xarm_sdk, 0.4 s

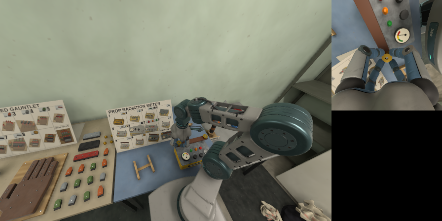R 343 -24 146, 0 0 -100, -41 91 0, 25, tips 0 -21 157, 22 0 157, 0 22 157, -22 0 157. Base. Camera 21 142 725, 71 -19 -68, -25 -97 0
arm.set_servo_cartesian([343.1, -24.4, 145.7, -180.0, 0.3, -156.0])
arm.set_gripper_position(131)
arm.move_thumb(0.0, -21.2, 157.4)
arm.move_index(21.8, 0.0, 157.5)
arm.move_middle(0.0, 22.4, 157.1)
arm.move_ring(-21.9, 0.0, 157.1)
base.move(0.0, 0.0, 0.0)

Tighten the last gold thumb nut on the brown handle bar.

arm.set_servo_cartesian([342.5, -24.5, 145.9, -180.0, 0.0, -207.6])
arm.set_gripper_position(53)
arm.move_thumb(0.0, -13.7, 154.3)
arm.move_index(10.4, 0.0, 152.4)
arm.move_middle(0.0, 12.1, 152.6)
arm.move_ring(-11.7, 0.0, 152.6)
base.move(0.0, 0.1, 0.0)
